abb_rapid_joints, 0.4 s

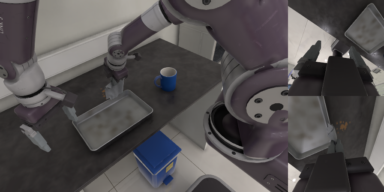R joints -40 71 21 31 -26 41 -32, 581 164 139, 42 -2 -91, 91 -1 42, 7. L joints 36 35 16 93 0 35 -11, 402 442 225, 0 0 -100, 42 -91 0, 94. Torso joints 878. Camera 11 433 609, 59 -43 -68, -64 -76 -7
T_ROB_R: MoveAbsJ [-39.9,71.2,21.1,30.8,-26.0,40.7,-32.0], vmax, fine, tool0;
T_ROB_R: g_MoveTo 6.9;
T_ROB_L: MoveAbsJ [36.4,35.3,16.3,93.4,0.2,34.9,-11.5], vmax, fine, tool0;
T_ROB_L: g_MoveTo 94.0;
Set_torso [878.0];

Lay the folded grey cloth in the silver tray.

T_ROB_R: MoveAbsJ [-42.7,70.6,28.6,31.9,-32.4,34.3,-22.2], vmax, fine, tool0;
T_ROB_R: g_MoveTo 7.1;
T_ROB_L: MoveAbsJ [36.5,35.3,16.2,93.3,0.2,35.0,-11.6], vmax, fine, tool0;
